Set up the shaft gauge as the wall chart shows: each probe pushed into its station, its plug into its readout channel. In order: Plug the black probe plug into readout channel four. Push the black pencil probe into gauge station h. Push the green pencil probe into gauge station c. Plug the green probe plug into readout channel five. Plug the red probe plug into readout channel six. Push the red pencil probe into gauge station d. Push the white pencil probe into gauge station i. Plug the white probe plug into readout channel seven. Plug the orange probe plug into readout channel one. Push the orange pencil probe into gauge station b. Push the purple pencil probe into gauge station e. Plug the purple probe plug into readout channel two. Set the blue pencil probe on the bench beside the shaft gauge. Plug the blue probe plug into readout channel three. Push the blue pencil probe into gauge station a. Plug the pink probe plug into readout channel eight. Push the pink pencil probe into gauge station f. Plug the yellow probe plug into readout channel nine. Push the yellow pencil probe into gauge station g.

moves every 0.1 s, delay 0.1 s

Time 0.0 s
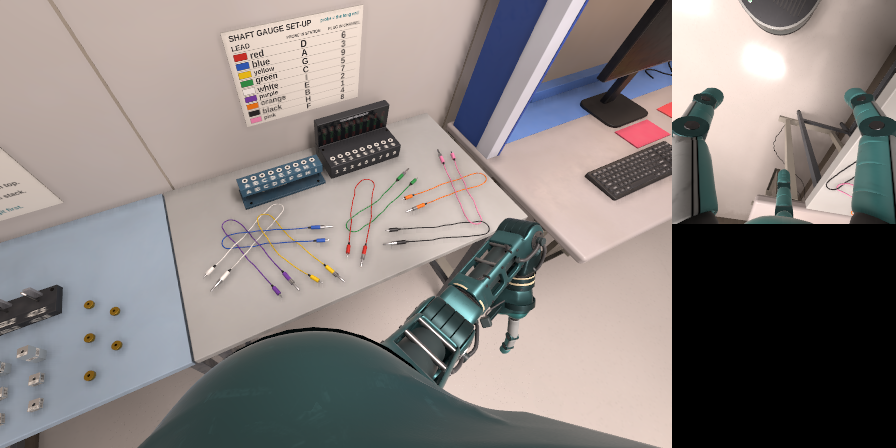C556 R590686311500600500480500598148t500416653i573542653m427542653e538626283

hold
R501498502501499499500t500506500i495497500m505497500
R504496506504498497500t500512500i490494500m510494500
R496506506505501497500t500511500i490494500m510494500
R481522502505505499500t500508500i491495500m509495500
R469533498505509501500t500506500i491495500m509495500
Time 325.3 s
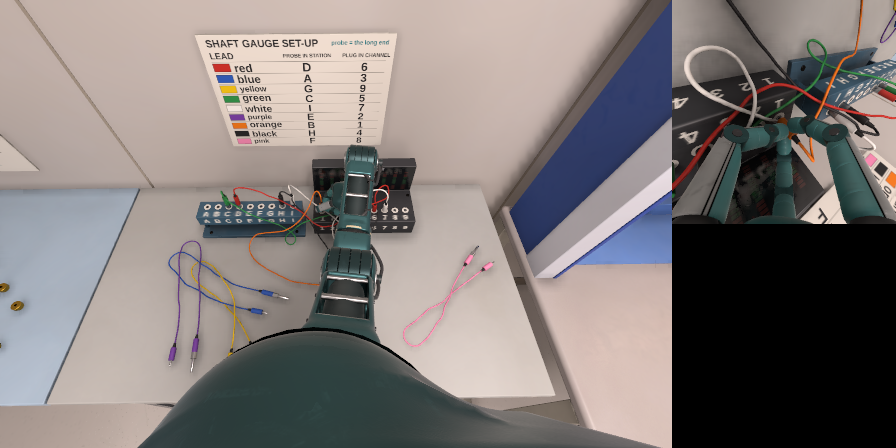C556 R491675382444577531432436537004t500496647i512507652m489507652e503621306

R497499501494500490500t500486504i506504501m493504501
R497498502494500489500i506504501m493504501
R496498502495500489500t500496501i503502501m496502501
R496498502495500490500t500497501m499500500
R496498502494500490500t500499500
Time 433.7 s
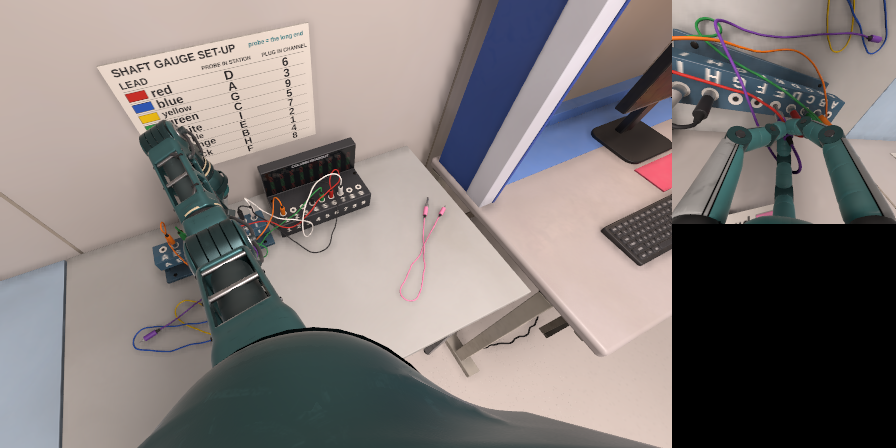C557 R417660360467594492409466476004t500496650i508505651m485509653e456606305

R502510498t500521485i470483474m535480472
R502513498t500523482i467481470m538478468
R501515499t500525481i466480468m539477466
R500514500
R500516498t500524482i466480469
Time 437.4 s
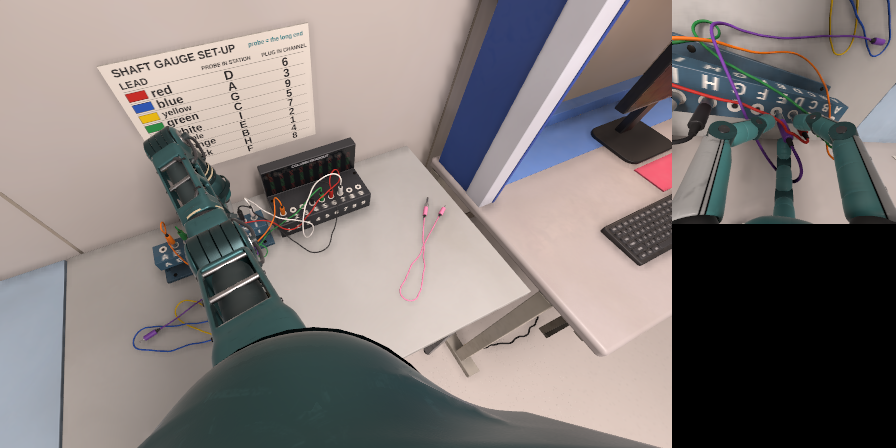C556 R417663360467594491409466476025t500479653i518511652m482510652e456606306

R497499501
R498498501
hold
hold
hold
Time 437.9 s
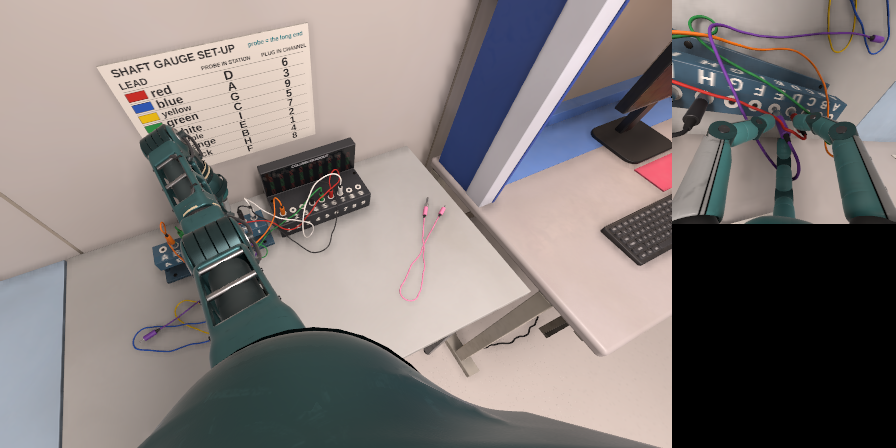C556 R416662360467594491409466476025t500479653i518511652m482510652e455604306

Rm499501501
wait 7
Rt500504500i497498500m504498500
Rt500505500i496498500m505497500
Rt500505500i496498500m505497500
Rt500505500i496497500m506497499
Rt500505500i496497500m506497499
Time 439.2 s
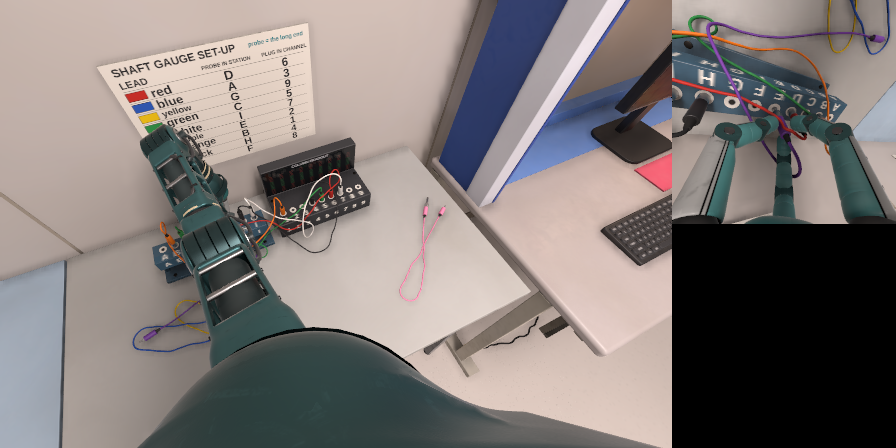C556 R416662360467594491409466476014t500485653i514508653m487507653e455604306

Rt500505500i495497500m505497500
Rt500500499i495497499m500500499
Ri494497499m500500499
Rt500509496i490494495m511494494
Rt500521489i477487483m526485483
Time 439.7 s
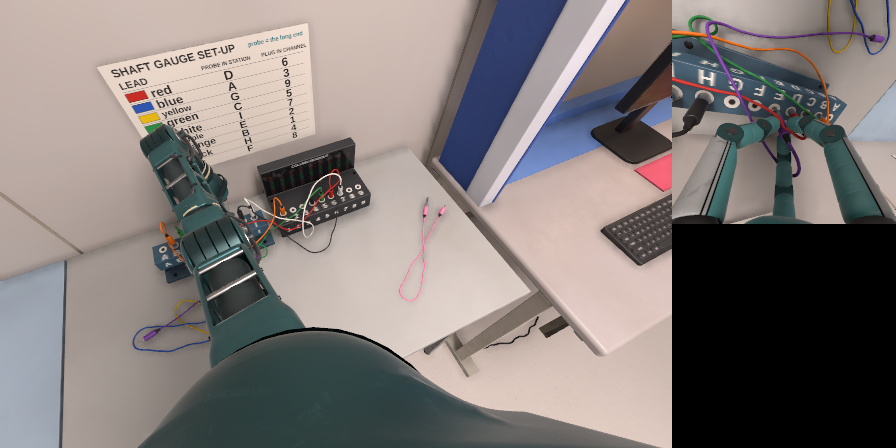C556 R416662360467594491409466476010t500486652i510506653m488507653e455604306

Rt500525486i472484477m531482477
Ri473484478
Ri474485479m529483478
hold
hold
R500503500
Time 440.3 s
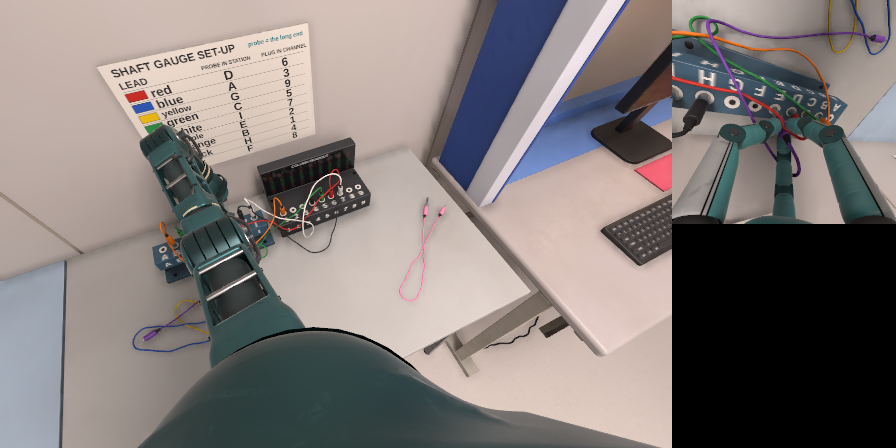C557 R416662360467594491409466476007t500488652i509505652m489506653e455604306

R500507499
R500510499t500524485i472484477m531482476
R500513499t500527483i469482473m534480472
R500516500t500529481i467481470m537479468
R500518499t500530480i465480468m538478466
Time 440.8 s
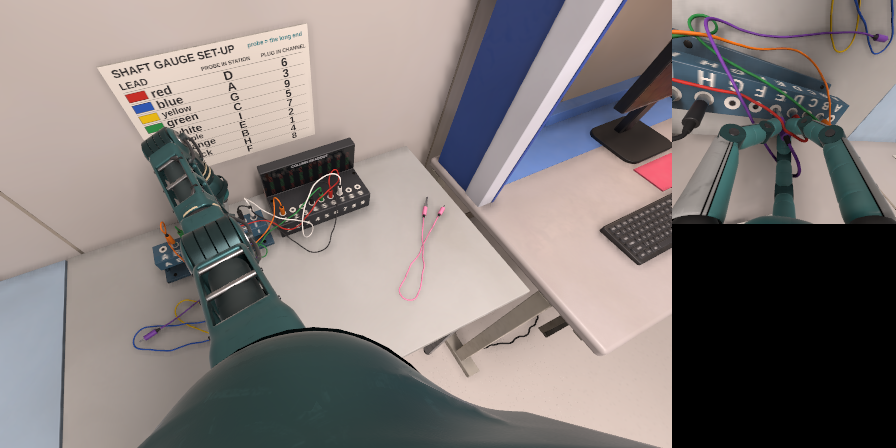C556 R415665361467594492409466475006t500489651i509505652m489506653e454604307

R499516500
R499515499
hold
R499515499
hold
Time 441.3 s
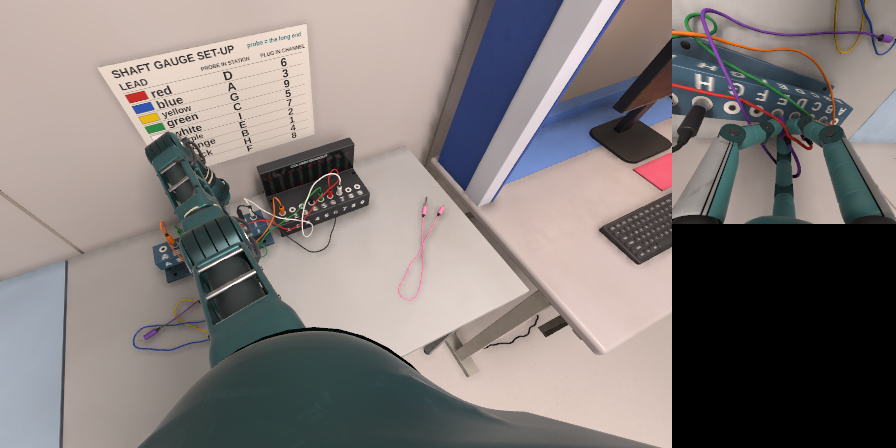C556 R415666362466594492409466475006t500489651i509505652m489506652e454603308

hold
R499511499
R499508499
R499505499
R499502499
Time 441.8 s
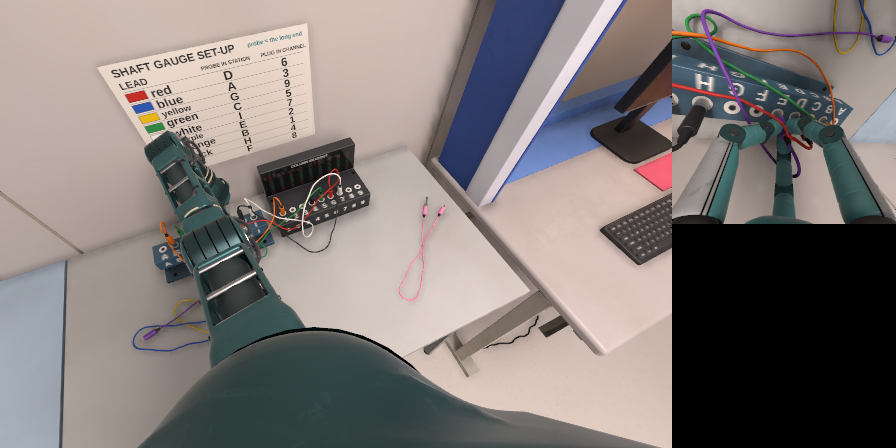C556 R416665361467594492409466476006t500489651i509505652m489506652e455604306

R499501499
R499500499
R499499499
hold
R499499500t500527483i468482472m535480470
Rt500530480i465480468m538478466
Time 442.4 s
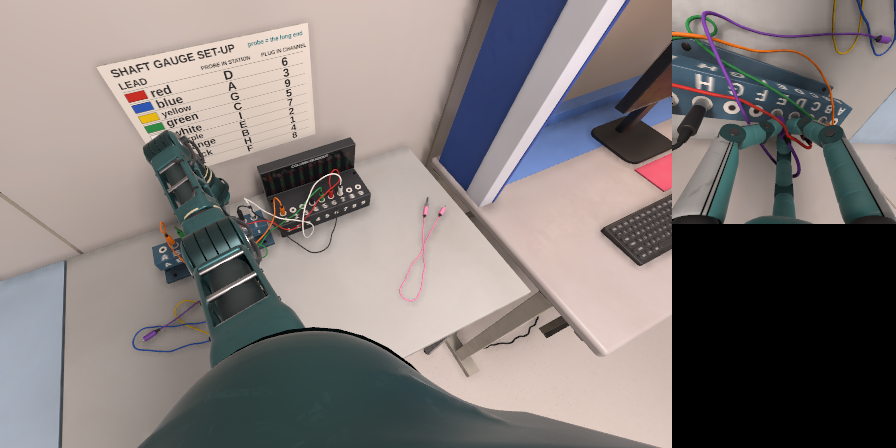C557 R416665360467594491409466476006t500489652i509505652m489506653e455604306

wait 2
Rt500527482i468482472m535480470
R500500499t500513491i483490486m520488485
Rt500497499i501501498m501500497
Rt500491501i509505501m493504500
Rt500491501i509505501m492505500
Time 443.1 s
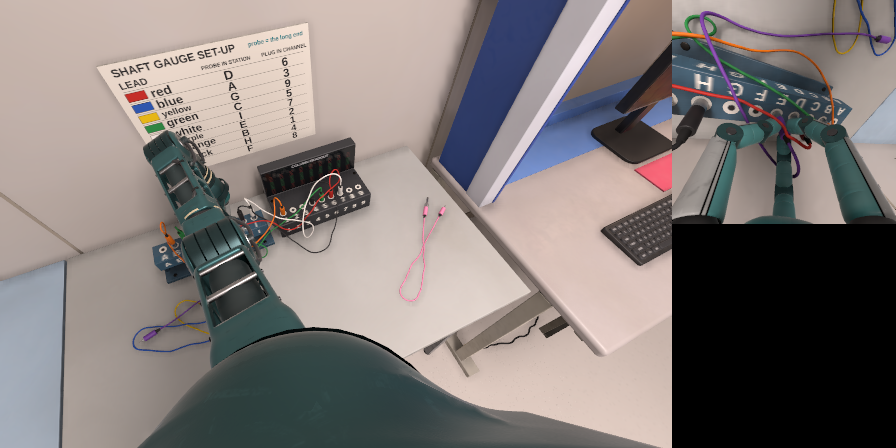C557 R416665360467594491409466476013t500485651i512507651m487507652e455605305

R501499500t500492502i508505502m493504501
R501498501t500498501i503502501m495503501
R501496501
R503490500i499500500
R504484500
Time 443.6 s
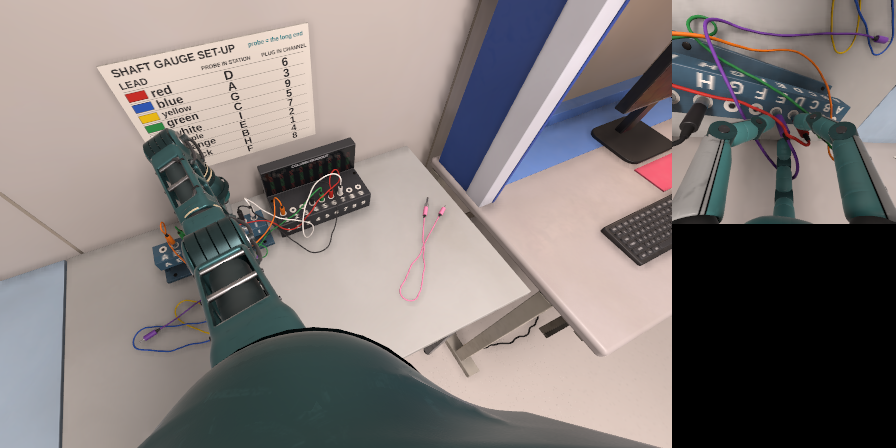C557 R417663360467594491409466476027t500479653i519511653m480511653e456605306

R504480501
R504480501
R503485501m501499500
R502491501m502499500
hold
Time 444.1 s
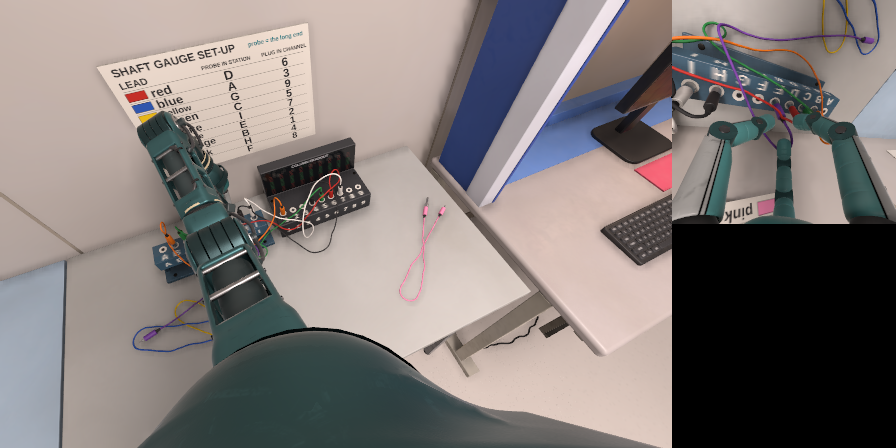C556 R418654361467594491409466476026t500479653i518511653m481511653e456604306

hold
hold
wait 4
R497492501500502502500t500498500i502501500m498501500
R492485502500504503500
R485485503499508505500
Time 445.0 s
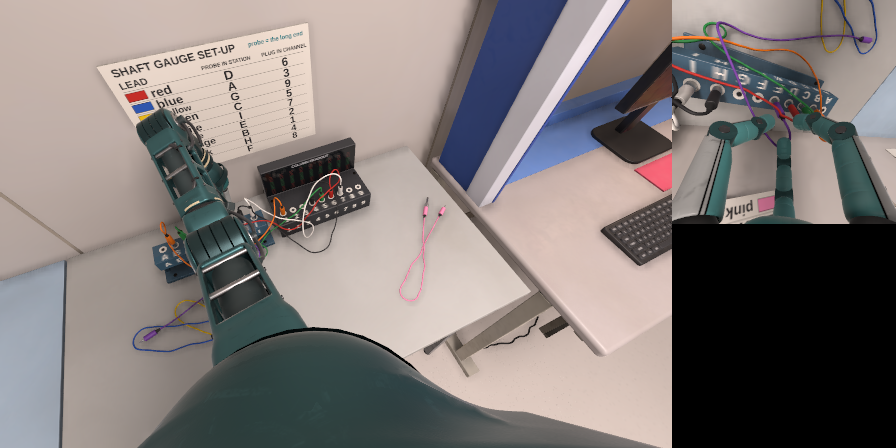C557 R417652361465593492409464478028t500478653i519511653m481511653e456603307

R479490502498512507500
R477493500496515508500
R477495498494516508500
R479495498494517507500
R480495497493517506500
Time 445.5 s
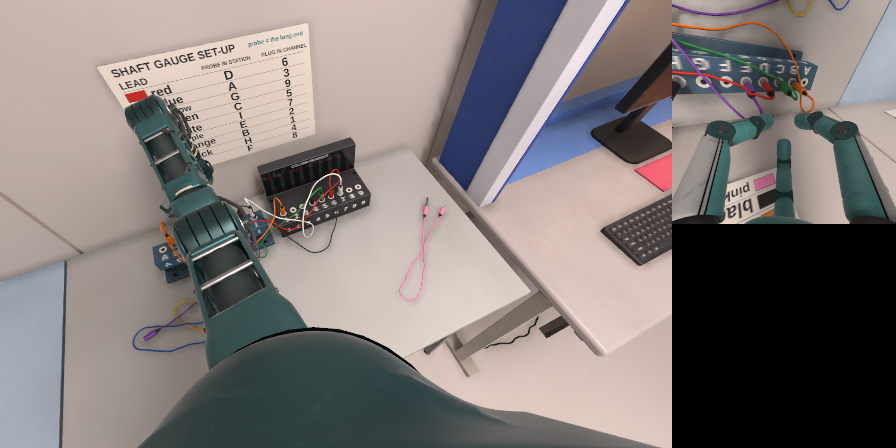C557 R406647361452588496412452503030t500477653i520512653m480512653e453596309

R482496495492517505500
R483497494492517504500
R484498493492517504500
R484497493491516504500
R485498491491516503500
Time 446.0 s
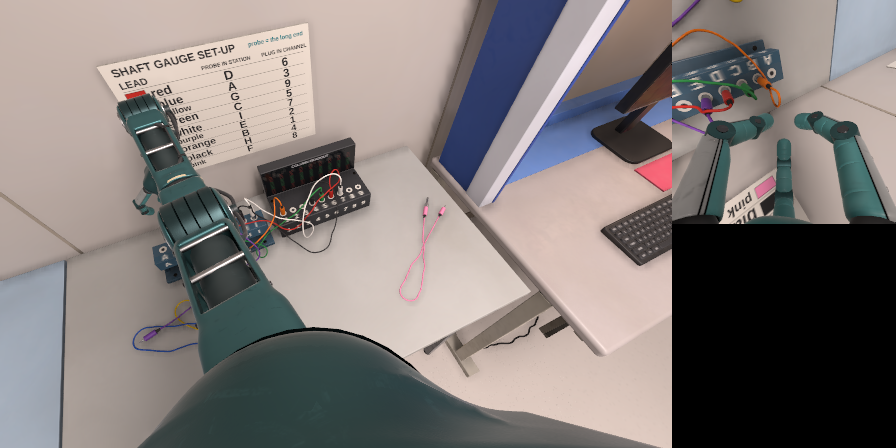C556 R396645358445583501423448538030t500477653i520512653m480512653e451591310

R485499490490516502500
R485500488489516501500
R485499487489516501500
R486501486489516500500
R487502485489515500500
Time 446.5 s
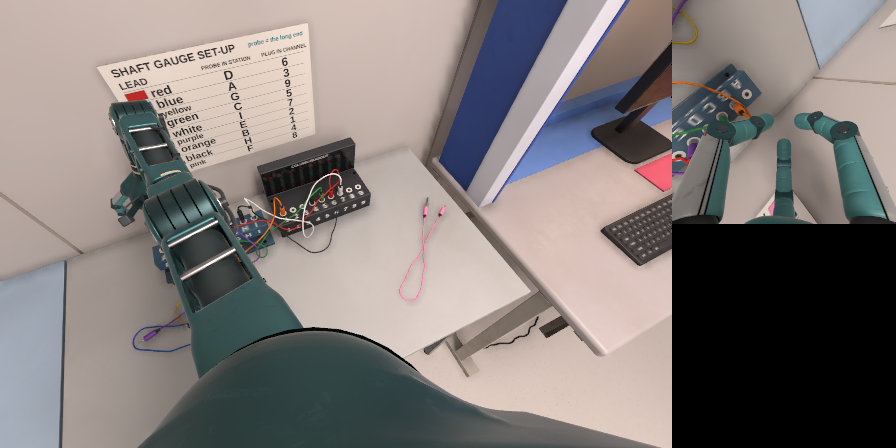C556 R387645352443582502441457568030t500477653i520512653m480512653e448588309

R487502483488515500500
R488503482488515500500
R489504482487514499500
R490504482487513499500
R491503482487513499500
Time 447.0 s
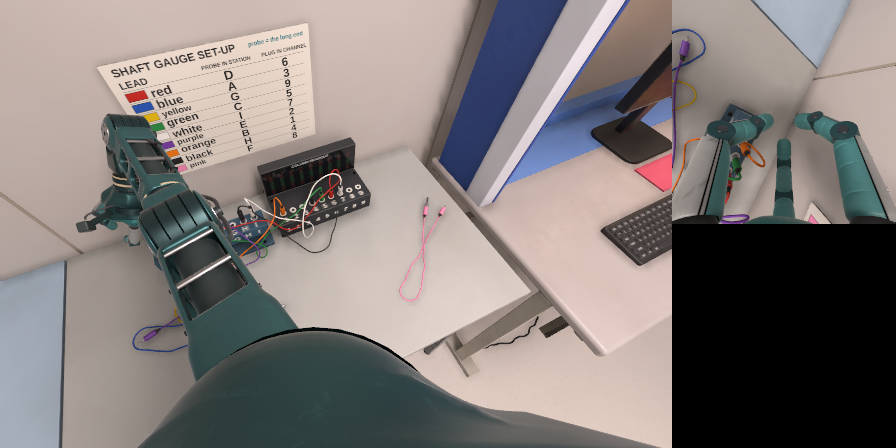C556 R381646344445583500461474588030t500477653i520512653m480512653e447590307

R493504481486513498500
R495504482485513498500
R497504483485513498500
R499504483485512498500
R500504483485511498500
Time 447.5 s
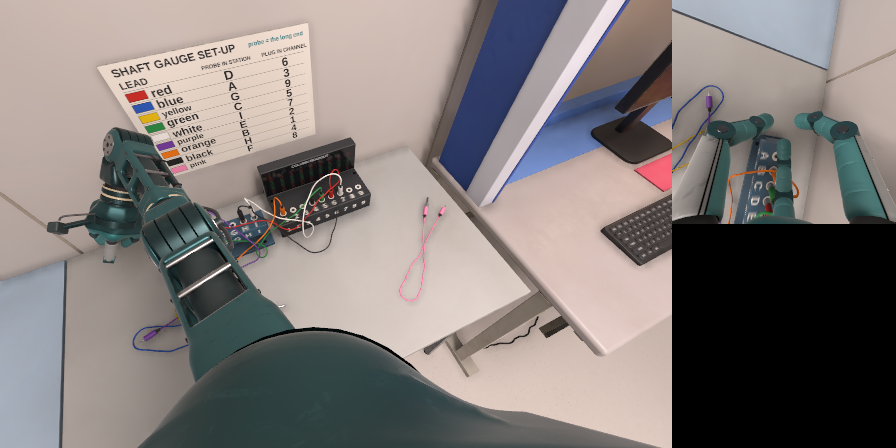C556 R378649333447584490486503599030t500477653i520512653m480512653e447597304

R502505483485511497500
R504505484485511497500
R506505485485511497500
R507506485484511497500
R509507485484511497500
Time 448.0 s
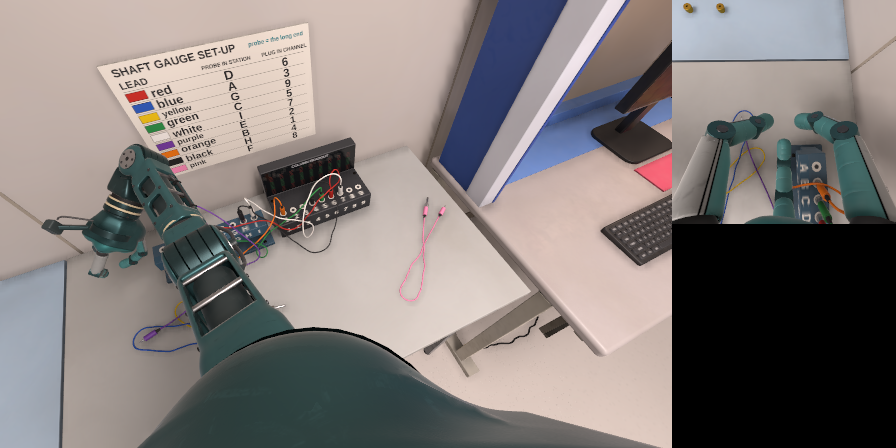C556 R379651323449583477508531595030t500477653i520512653m480512653e452607301

R511508486484511498500
R513508487485511498500
R514509487485511497500
R515509487484511497500
R516509487484511497500
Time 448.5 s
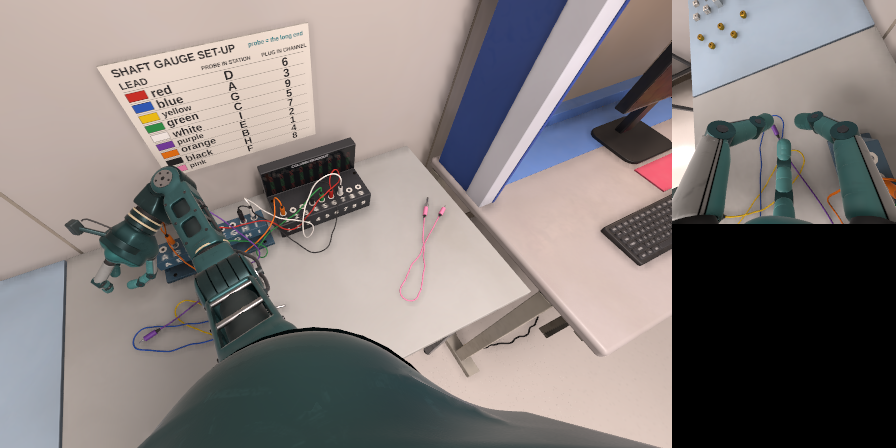C556 R386655315447577465529556578030t500477653i520512653m480512653e461621295

R517508486485511498500
R517508486485510498500
R516506487486509498500
R513504488487508498500
R510503491490507499500
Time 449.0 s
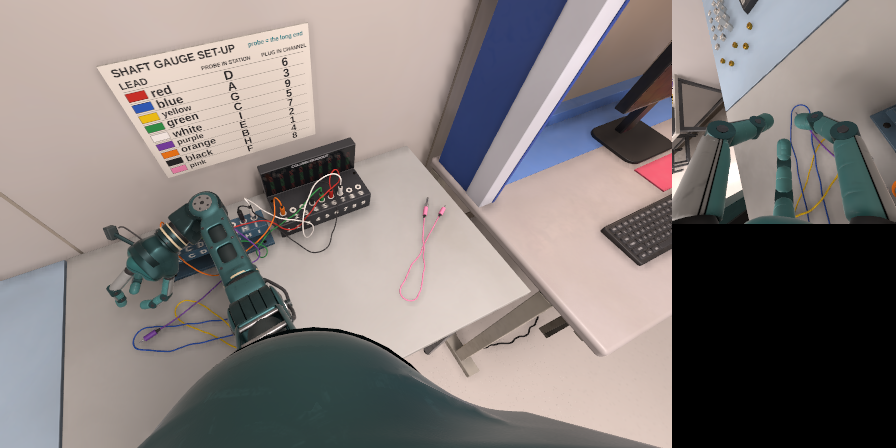C556 R394659308443568455545572553030t500477653i520512653m480512653e470632286

R508503493493505499500
R505502495495503499500
R503501497497502500500
hold
hold
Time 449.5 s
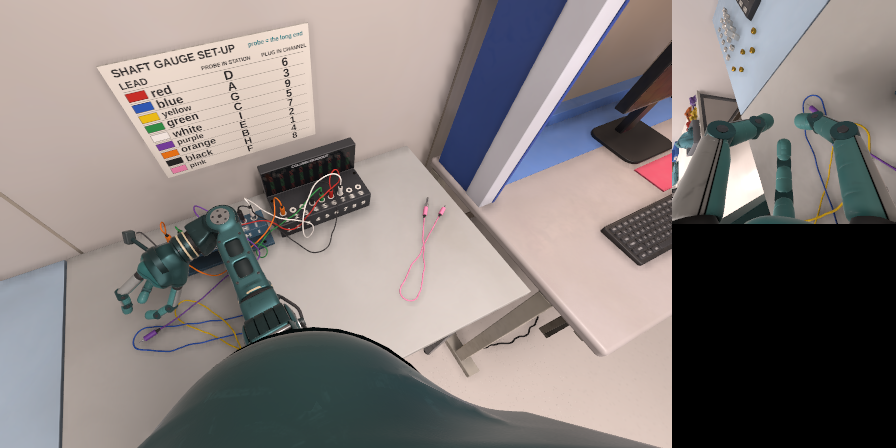C556 R398660305440564452549577541030t500477653i520512653m480512653e474635283

hold
R500501500
R500507500e500507501
R500516500e500516501
R500523500e500521501
R500525500e500521501
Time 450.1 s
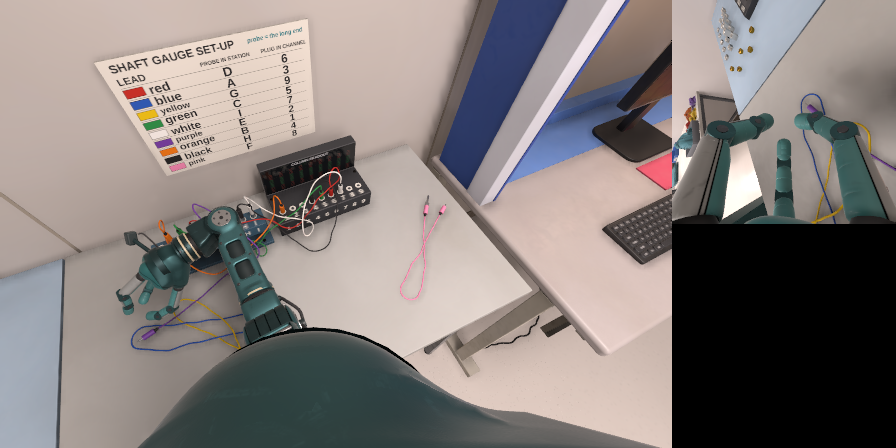C556 R398660305440564452549577541030t500477653i520512653m480512653e474636283

R500524500e500520501
R500520500e500520501
R500519500e500520501
R500519500e500520501
R500519500e500520500
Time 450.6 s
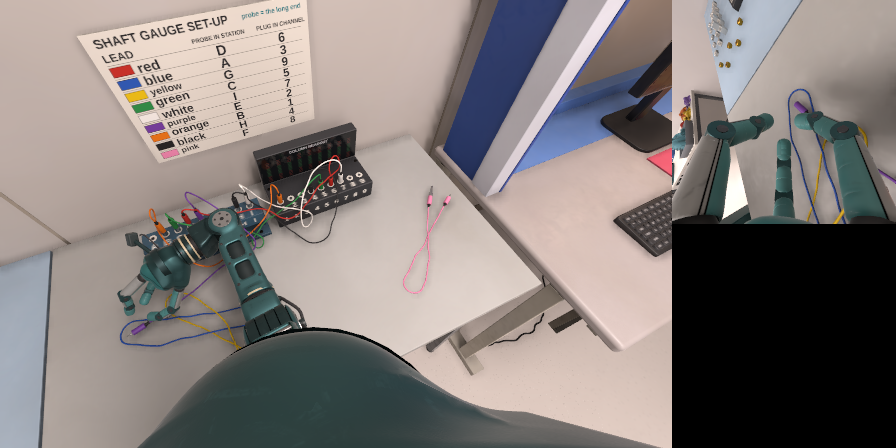C556 R398662305440564452549577541030t500477653i520512653m480512653e474635283

R500515500e500520500
Re500513500
hold
hold
hold
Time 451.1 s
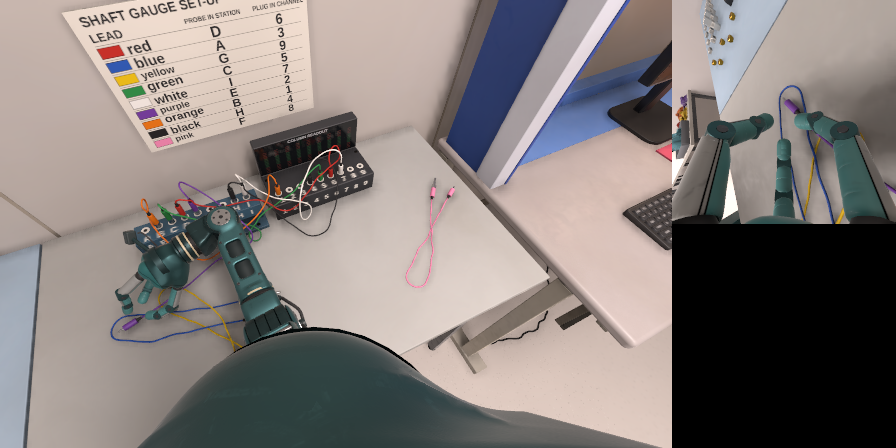C557 R398660305440564452549577541030t500477653i520512653m480512653e474635283

hold
R492505496499500499500
R485509492
R482510490500499500500
R481509490500499500500
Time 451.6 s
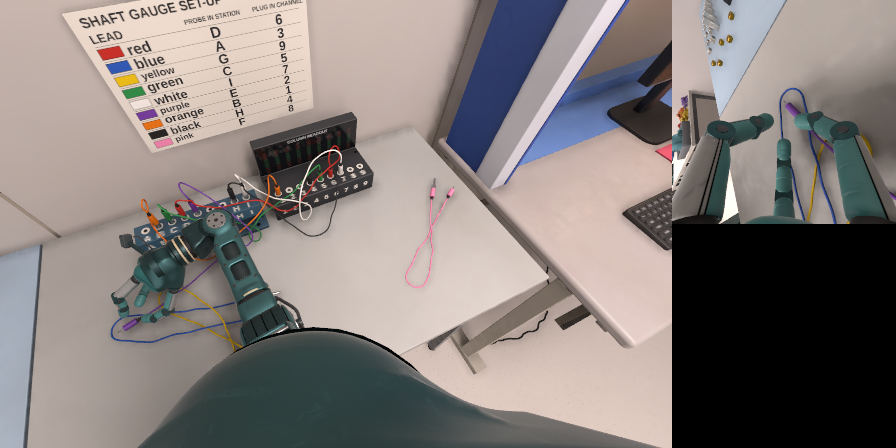C557 R393662303441564451550577541030t500477653i520512653m480512653e471635282

R481509490
R483510491
R488511493500500500500
R493511495
R498511498
